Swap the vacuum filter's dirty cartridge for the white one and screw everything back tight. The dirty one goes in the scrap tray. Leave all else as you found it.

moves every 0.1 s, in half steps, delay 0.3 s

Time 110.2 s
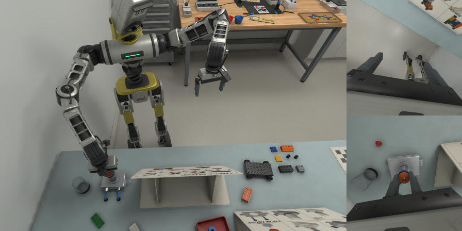C551 R426714337500600501600500504026e387644396 L542656411500600500404500473110e557605481

R499500499500586503500
R499500499500566503500
R499500499501558501500
R499500499500554500500
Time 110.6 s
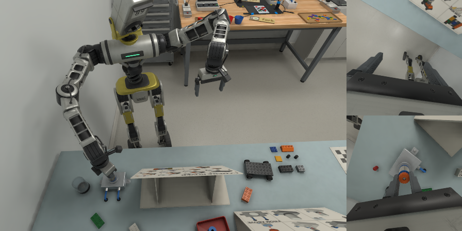C551 R426714337501600501571500430026e388643396 L542656410500600500404500473110e557605481

R499500499500534500500
R500500500
hold
hold
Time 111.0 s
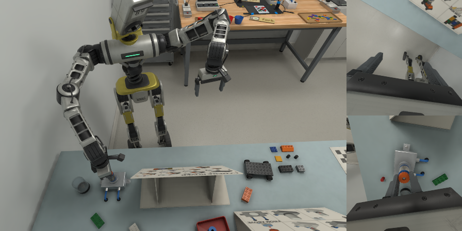C551 R426714336500600501534501406027e388642396 L542656410500600500404500473110e557605481

R500500500500530500500
R500500500500552500500
R500500500500538500500
hold
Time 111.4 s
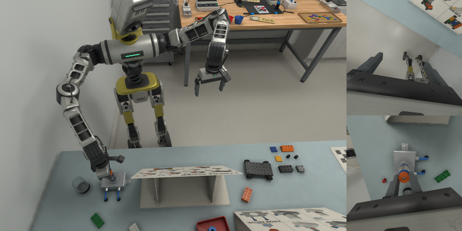C551 R426714336500600501529501404027e388642396 L542656410500600500404500473110e557605481

hold
R500500500500500500515
hold
hold
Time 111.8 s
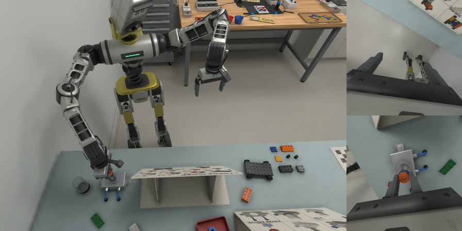C551 R426714337500600501505501400027e388642396 L542656410500600500404500473110e557605481

hold
R500496500
R501478499500492500500
R499458499500482500500
